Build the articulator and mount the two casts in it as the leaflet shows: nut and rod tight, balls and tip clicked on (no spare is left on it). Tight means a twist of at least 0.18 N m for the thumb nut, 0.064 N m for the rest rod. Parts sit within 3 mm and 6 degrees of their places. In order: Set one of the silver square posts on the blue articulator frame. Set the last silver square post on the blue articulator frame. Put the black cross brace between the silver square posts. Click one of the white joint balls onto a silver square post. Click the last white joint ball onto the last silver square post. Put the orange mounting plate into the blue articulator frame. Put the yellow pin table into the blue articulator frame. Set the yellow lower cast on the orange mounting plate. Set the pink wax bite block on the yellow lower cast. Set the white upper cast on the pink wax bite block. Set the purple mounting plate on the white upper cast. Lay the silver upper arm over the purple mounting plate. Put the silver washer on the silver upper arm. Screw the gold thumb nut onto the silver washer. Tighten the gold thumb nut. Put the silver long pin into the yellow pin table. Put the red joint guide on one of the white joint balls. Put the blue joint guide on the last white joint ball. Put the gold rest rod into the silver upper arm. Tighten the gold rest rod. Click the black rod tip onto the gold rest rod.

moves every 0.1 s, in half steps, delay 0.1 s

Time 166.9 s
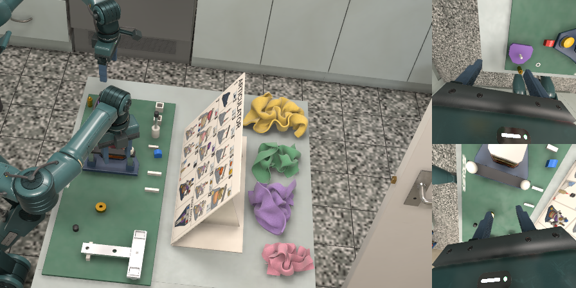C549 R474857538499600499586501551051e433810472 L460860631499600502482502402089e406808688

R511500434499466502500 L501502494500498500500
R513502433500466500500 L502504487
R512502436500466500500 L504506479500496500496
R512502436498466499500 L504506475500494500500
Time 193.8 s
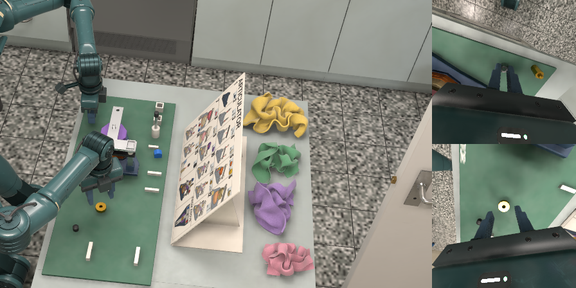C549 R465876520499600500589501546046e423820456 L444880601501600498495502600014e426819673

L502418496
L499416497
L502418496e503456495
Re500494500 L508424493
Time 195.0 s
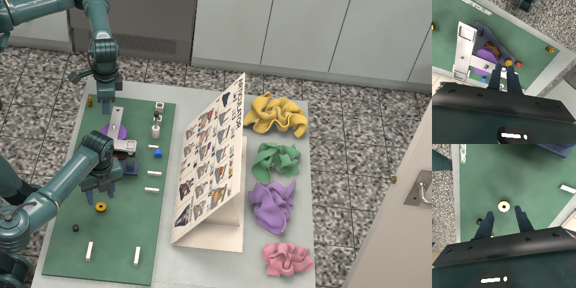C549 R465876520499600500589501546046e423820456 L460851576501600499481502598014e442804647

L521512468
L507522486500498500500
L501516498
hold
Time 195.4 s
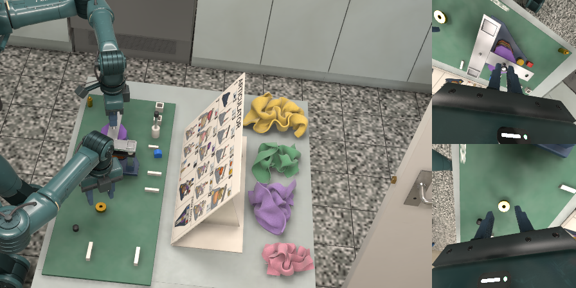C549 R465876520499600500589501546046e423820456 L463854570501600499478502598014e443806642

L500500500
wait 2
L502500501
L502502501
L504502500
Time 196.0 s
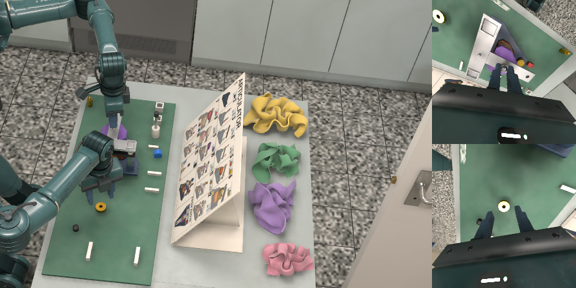C549 R465876520499600500589501546046e423820456 L463854570502600499478502598014e443806642

L504504500
L503504499
L501504498
L500506500
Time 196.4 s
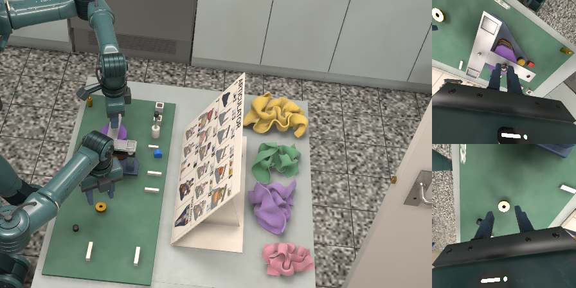C549 R465876520499600500589501546046e423820456 L464854570502600499478502598014e443806642

L500506500
L500500500
hold
hold
hold
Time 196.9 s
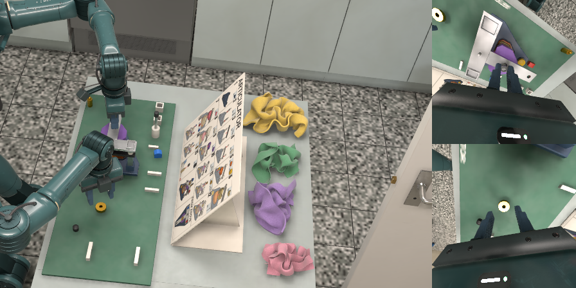C549 R465876520499600500589501546046e423820456 L464855570502600499478502598014e443806642

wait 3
L499500502
hold
L498500499
L498500499
L497500501
hold
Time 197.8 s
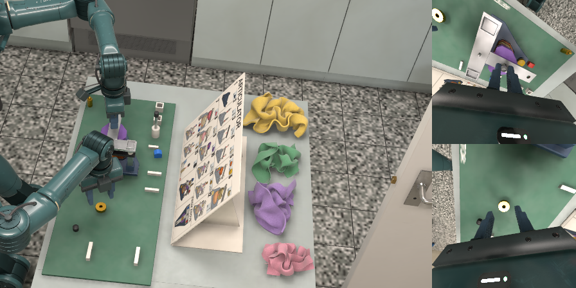C549 R465876520499600500589501546046e423820456 L464855570502600499478502598014e443806642

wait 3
L501502498
hold
L499504497
hold
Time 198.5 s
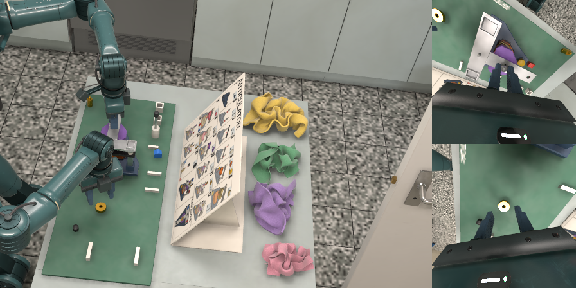C549 R465876520499600500589501546046e423820456 L464855570502600499478502598014e443807642

L500504500
L500506500
L500506500
L500504500
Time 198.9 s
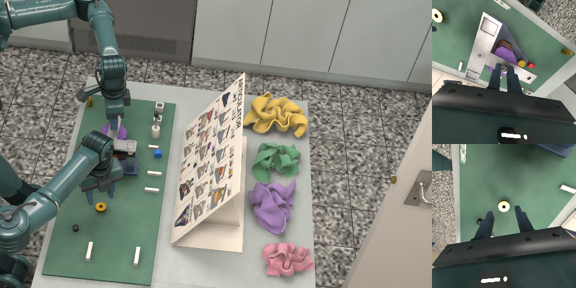C549 R465876520499600500589501546046e423820456 L463856570501600499478502598014e444807642

L500504500
L500506500
hold
L500504500
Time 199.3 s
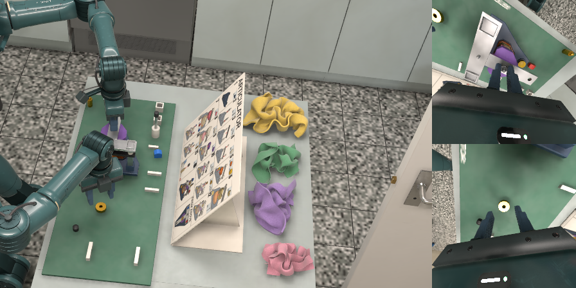C549 R465876520499600500589501546046e423820456 L463857570501600499478502598014e444808642

L500504500
L500506500
hold
L500502500
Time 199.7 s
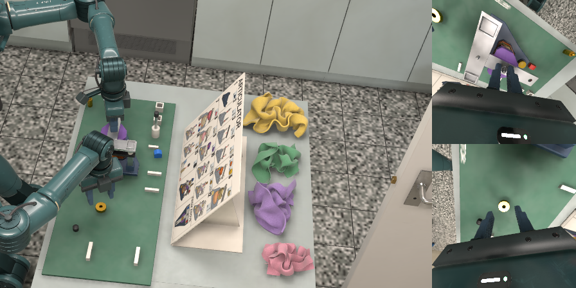C549 R465876520499600500589501546046e423820456 L464858570502600499478502598014e444808642

L500504500
hold
hold
hold
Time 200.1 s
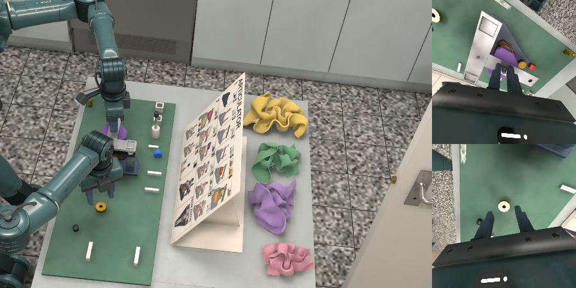C549 R465876520499600500589501546046e423820456 L463858570502600499478502598014e444808642

L500502500500500500514
L500502500500500500512
hold
hold
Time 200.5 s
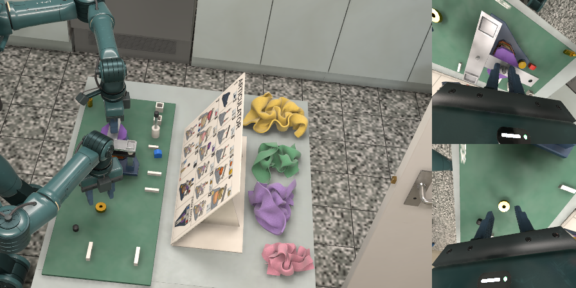C549 R465876520499600500589501546046e423820456 L464858570502600499478502598026e444808642

hold
hold
R500504500500498500496 L500480500
R500510500 L501462503500500500508
R500516500500496500500 L510462521
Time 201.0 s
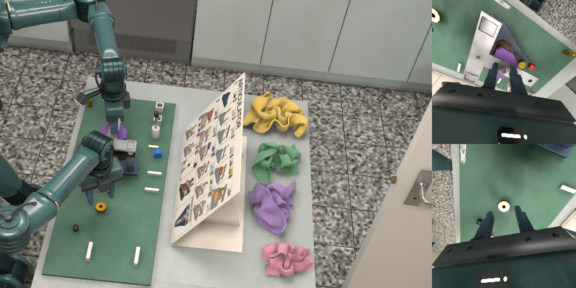C549 R465877520499600500588501547042e423820456 L464856570502600499478502598027e443806642

R500520500500496500500 L522474545
R500520500500496500500 L536486563
R500520500500494500500 L542496568
R501522498500494500500 L543500571
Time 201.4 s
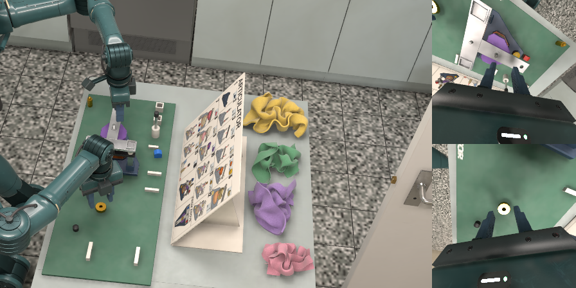C549 R465881520499600500587501550042e423822457 L469851580502600498478502598034e441805650

R503522499500496500500 L542500572
R500518500500496500500 L541498570
R498516499500496500500 L541498570
R498512499500496500500 L540500571
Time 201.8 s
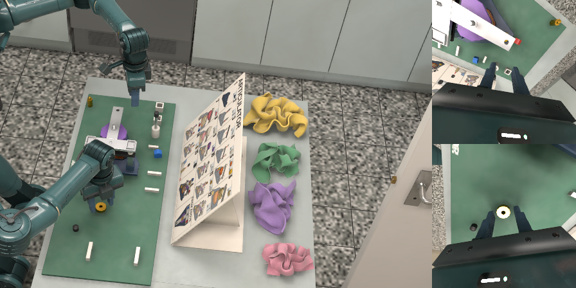C549 R465885520499600500585501553042e422824457 L478851596502600498478502598034e437806657

R500508500 L539502569500498500500
L539512569500494500500
L538522563500492500500
L535524555500492500500
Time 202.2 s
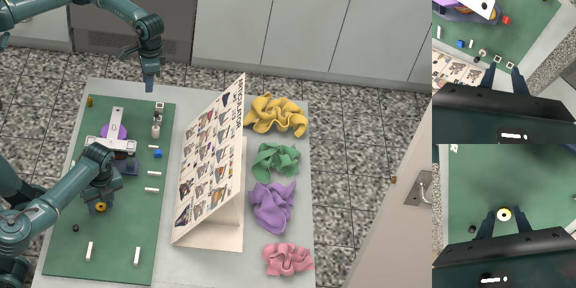C549 R465886520499600499584502554042e422824457 L488853612501600498475502597034e435808662

L531522549501492498500
L523516538503494499500
L513512527502496501500
L507506513500498500500
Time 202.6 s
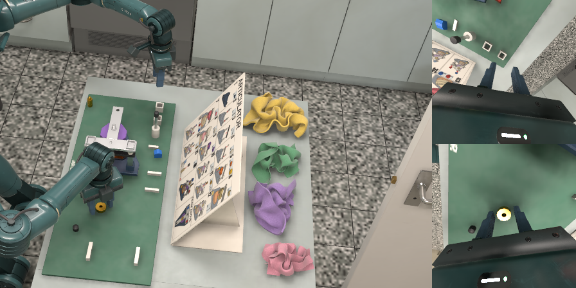C549 R465886520499600499584501554042e422824457 L493856620501600499471502596034e434810663

hold
hold
hold
R500502500500500500460
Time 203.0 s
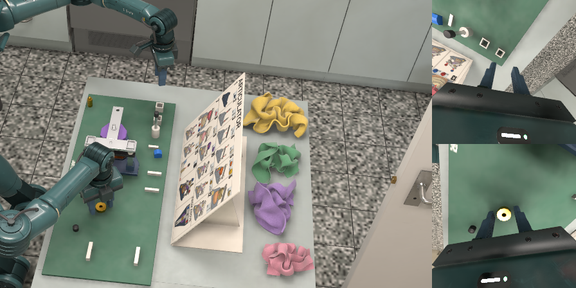C549 R465886520499600499584501554042e422824457 L493857621501600499470502595034e434810663

R500502500500500500460
R500500500500500500462
hold
hold
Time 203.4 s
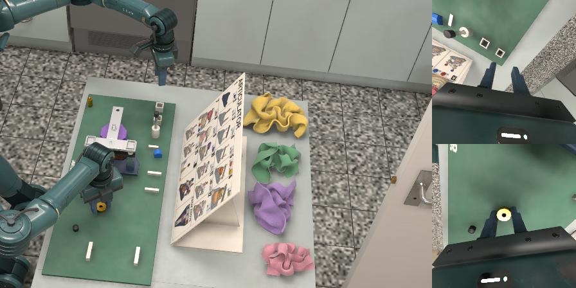C549 R465887520499600500584501554029e422824457 L493857621501600499470502595034e434810663

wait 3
R500480500
R501456498
R501434498
R501420498
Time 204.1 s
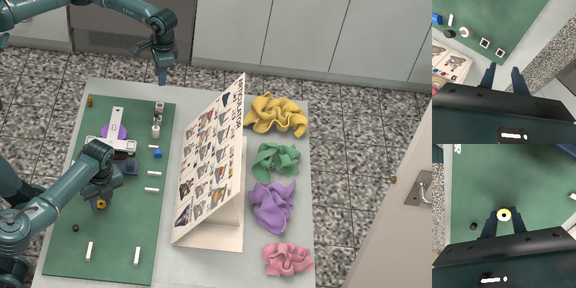C549 R465880520499600500584501554029e422821456 L493857621501600499470502595034e434810663

R503414504500498500500
R504418511500494500500
R501436521500482500500
R502454528500470500500
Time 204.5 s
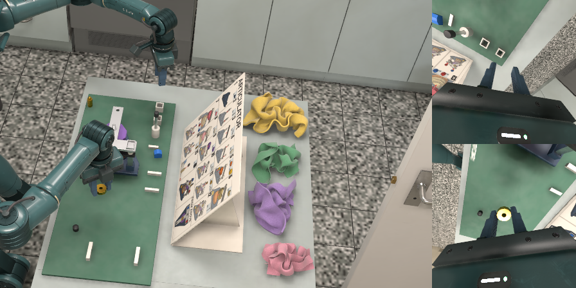C549 R466863522499600500582501557029e424814458 L493857621501600499470502595034e434810663

R503464535500466500500
R502468541500466500500
R500470545500466500500
R497470546500466500500
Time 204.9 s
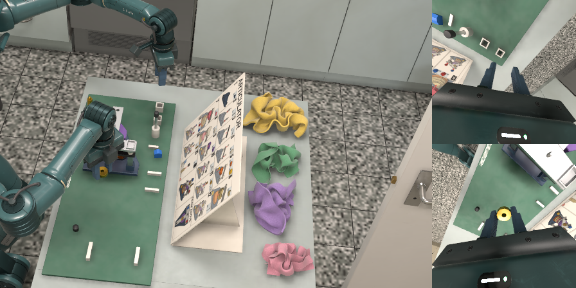C549 R466855530499600499565501576029e429810465 L493857621501600499470502595034e434810663

R500474545500466500500
R503478544500464500500
R503486544500464500500
R504492542501466498500
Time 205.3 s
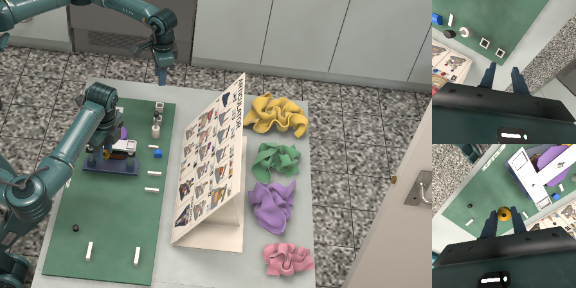C549 R466850540499600499543501590029e433808473 L493857621501600499470502595034e434810663

R505496543501466498500
R505498543500466500500
R504500542500466500500
R504500542501466498500
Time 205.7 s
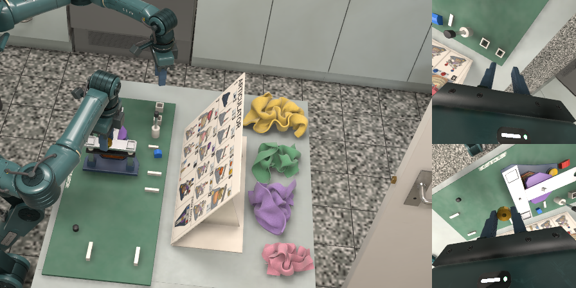C549 R466849550500600499519501598029e436807481 L493857621501600499470502595034e434810663

R504500542501464498500
R505500543500464500500
R505500545500466500500
R505500545500466500500
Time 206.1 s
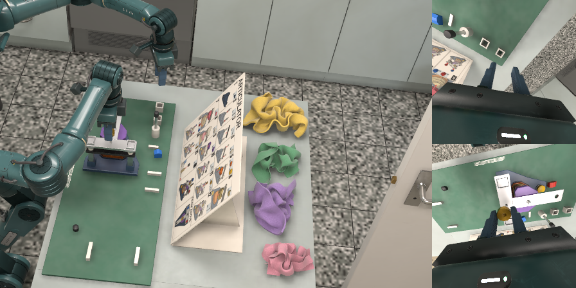C549 R467849559500600499492501600029e439807490 L493857621501600499470502595034e434810663

R504500542501466498500
R502500541501466498500
R503500539500468500500
R504500533500472500500
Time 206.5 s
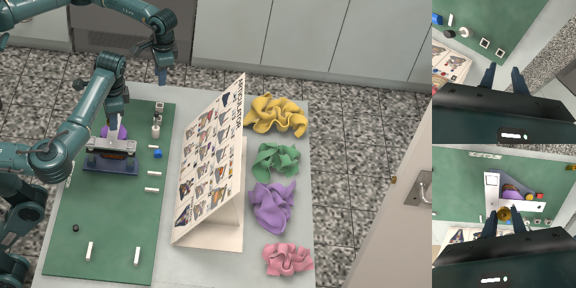C549 R467849569501600500467501594029e440807499 L493857621501600499470502595034e434810663

R503508521500480500500
R502514510500488500500
R501512503500494500500
hold
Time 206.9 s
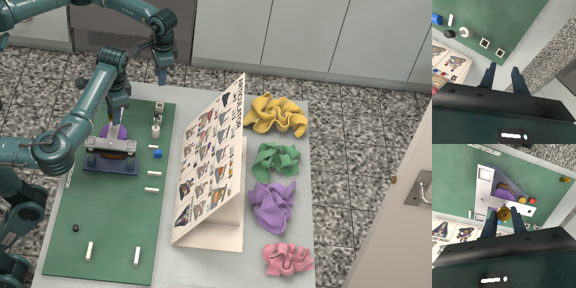C549 R467851573501600499455501589029e440808502 L493857621501600499470502595034e434810663

hold
hold
R500502500
R499502502
R499504502
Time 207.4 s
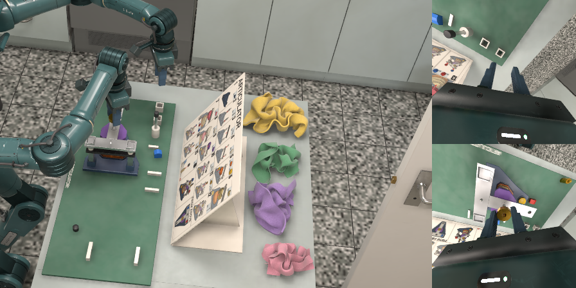C549 R467852573501600499454501589029e440808502 L493857621501600499470502595034e434810663

R501506503
R502506501
R500506500
R500506500
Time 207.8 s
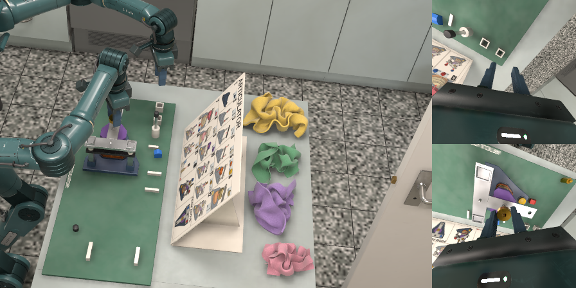C549 R467853573501600499454501589029e440808502 L493857621501600499470502595034e434810663

R500508500
R500506500
R500506500
R500506500
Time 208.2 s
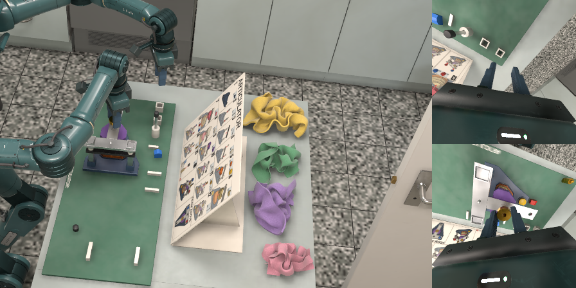C549 R467854573501600499454501589029e440809502 L493857621501600499470502595034e434810663

R500506500
R500506500
R500506500
R500500500
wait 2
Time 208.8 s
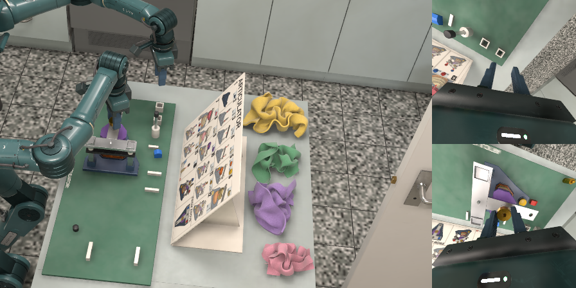C549 R467855573501600499454501589029e440810502 L493857621501600499470502595034e434810663

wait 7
R499500497
hold
R499502497
R500502500
R499504502500498500500
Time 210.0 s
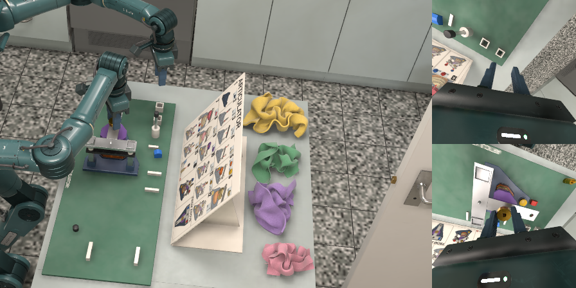C549 R467855573501600499454501589029e440810501 L493857621501600499470502595034e434810663

R499504502
R500504500
hold
hold
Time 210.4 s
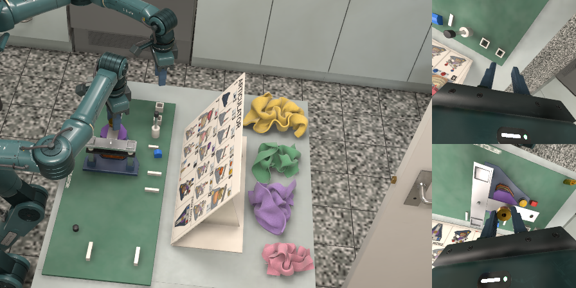C549 R467856573501600499454501589029e440810501 L493857621501600499470502595034e434810663

R500500500
R500502500
hold
R500502500
R500502500
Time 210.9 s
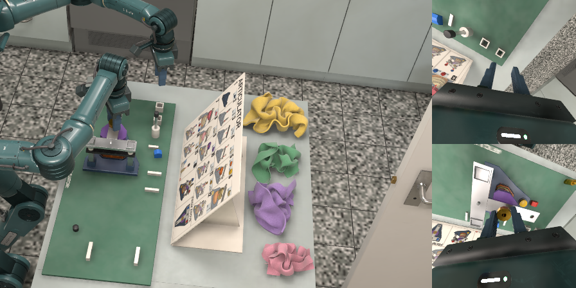C549 R467857573501600499454501589029e440810501 L493857621501600499470502595034e434810663

R500504500
hold
hold
R500500500
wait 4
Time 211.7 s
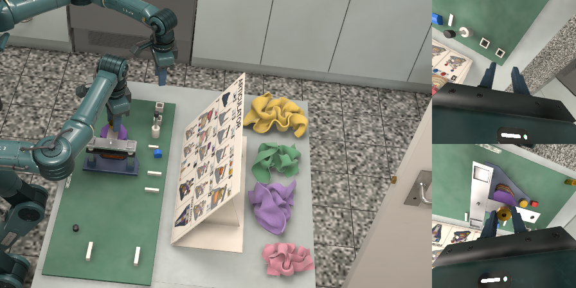C549 R467857573501600499454501589029e440811501 L493857621501600499470502595034e434810663

R500502500
hold
R500502500
R499502502
R499504502
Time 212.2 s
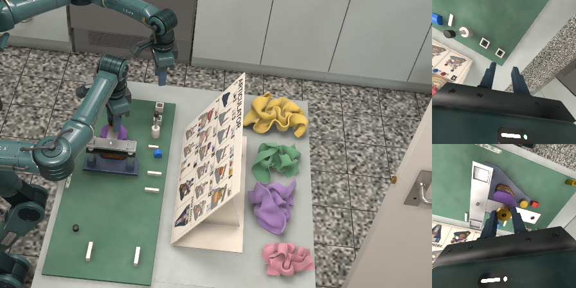C549 R467858573501600499454501589029e440811501 L493857621501600499470502595034e434810663

R500506500
R500500500500500500500
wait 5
R500500500502500501504
hold
hold
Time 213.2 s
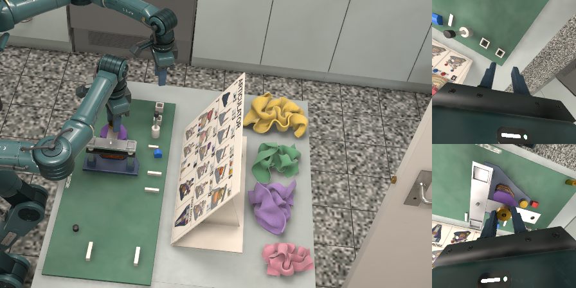C549 R467858573500600499454501589030e440811501 L493857621501600499470502595034e434810663

hold
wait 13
R502500501501504498500
R502500501501514498500
R500500500500526500500
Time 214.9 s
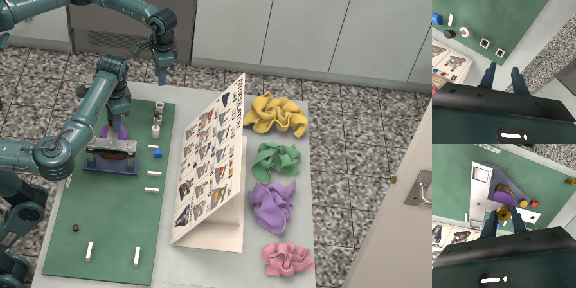C549 R467858573501600500458501591030e440811501 L493857621501600499470502595034e434810663

R500500500500530500500
R500500500500530500500
R500500500500532500500
R500500500502532501500
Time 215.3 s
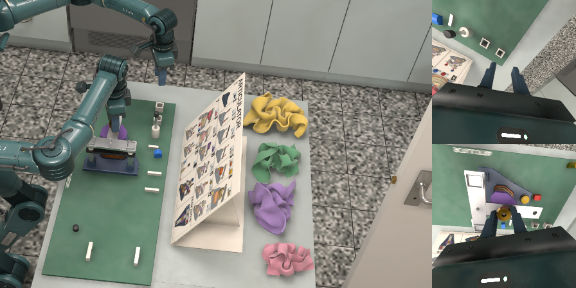C549 R468858573501600499483501598030e440811501 L493857621501600499470502595034e434810663

R500500500502532501500
R500500500500530500500
R499500502500530500500
R500500500500532500500
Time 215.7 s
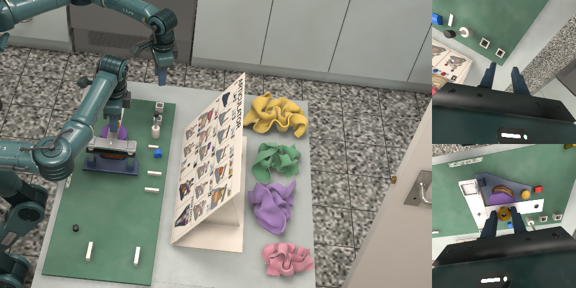C549 R468858573500600499503501600030e440811501 L493857621501600499470502595034e434810663

R500500500500530500500
R500500500500530500500
R500500500502530501500
R500500500502532501500
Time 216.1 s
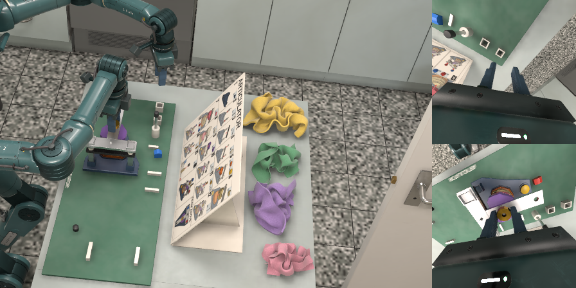C549 R469858572500600499529501596030e440811501 L493857621501600499470502595034e434810663

R500500500500530500500
R500500500500530500500
R500500500500530500500
R500500500500528500500
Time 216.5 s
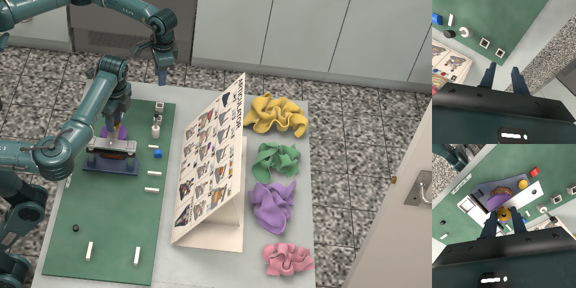C549 R469858572500600499547501588030e440811501 L493857621501600499470502595034e434810663

R500500500500518500500
hold
hold
R500500500500506500500
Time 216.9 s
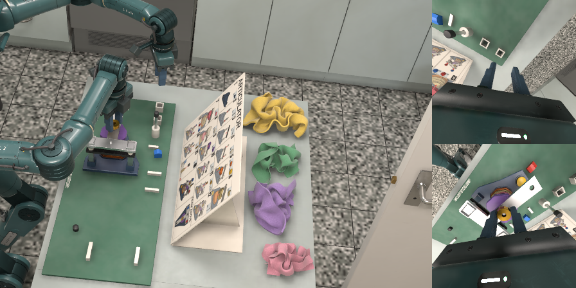C549 R469858572500600499555501584030e440811501 L493857621501600499470502595034e434810663

R500500500500534500500
R500500500500562500500
R500500500502574501500
R500500500502576501500
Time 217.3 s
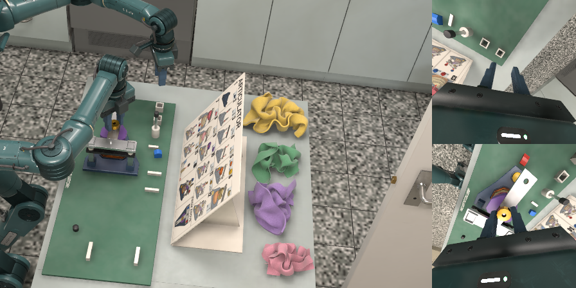C549 R469858571499600500586501552030e440811501 L493857621501600499470502595034e434810663

R500500500500576500500
R500500500499576502500
R500500500499576502500
R500500500500574500500
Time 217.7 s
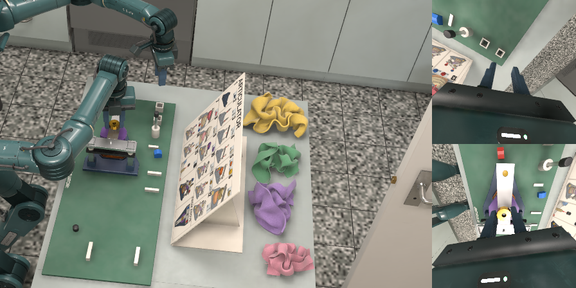C549 R469858570498600500600502498030e440810501 L493857621501600499470502595034e434810663

R500500500500576500500
R500500500500576500500
R500500500500576500500
R500500500500576500500
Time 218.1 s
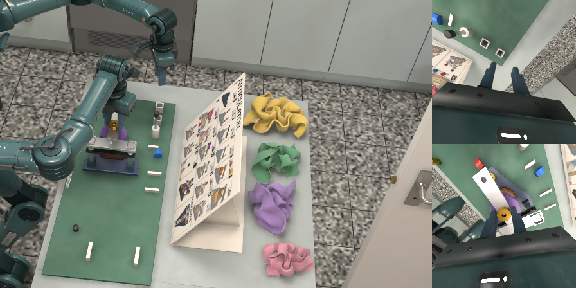C549 R468858569499600501587502451030e440810501 L493857621501600499470502595034e434810663

R500500500502576501500
R500500500502576501500
R500500500499576502500
R500500500499576502500
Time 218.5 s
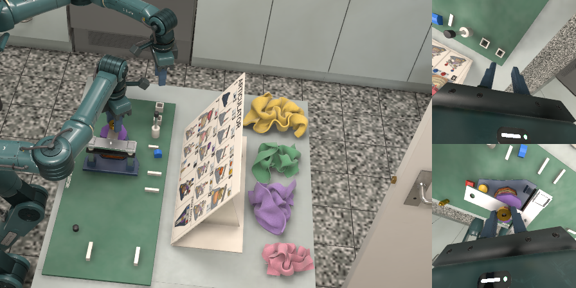C549 R467858569499600502546502411030e440810501 L493857621501600499470502595034e434810663

R500500500500576500500
R500500500500576500500
R500500500500576500500
R500500500500576500500
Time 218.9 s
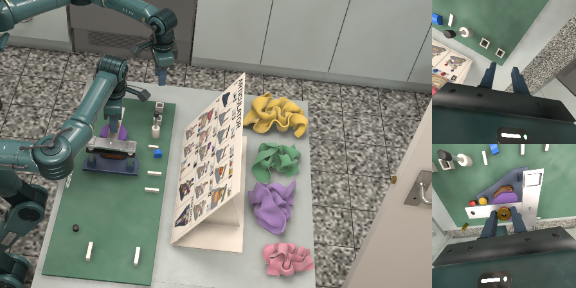C549 R466858569500600502491502400030e440810501 L493857621501600499470502595034e434810663

R500500500502576501500
R500500500502576501500
R500500500499576502500
R500500500499574502500
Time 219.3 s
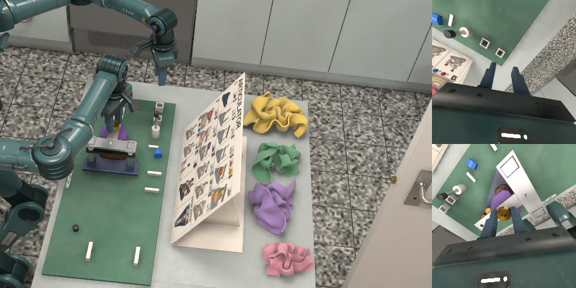C549 R465858570500600502434502425030e440809501 L493857621501600499470502595034e434810663

R500500500500576500500
R500500500500578500500
R500500500502568501500
R500500500502542501500
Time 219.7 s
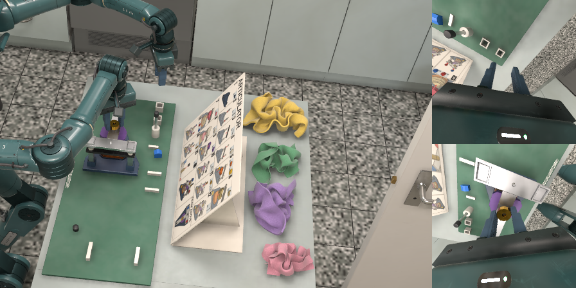C549 R465858571501600502407502464030e440809501 L493857621501600499470502595034e434810663

hold
hold
R500500500500500500516
hold
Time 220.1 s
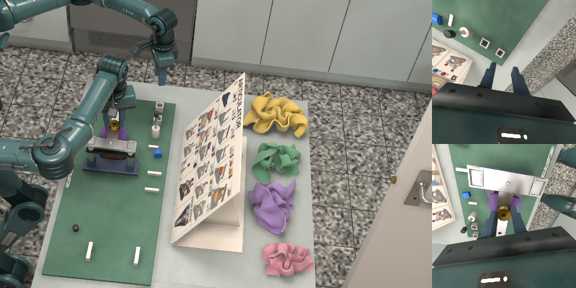C549 R465858571501600502405502470030e440809500 L493857621501600499470502595034e434810663

hold
hold
hold
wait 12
R500500500500494500500
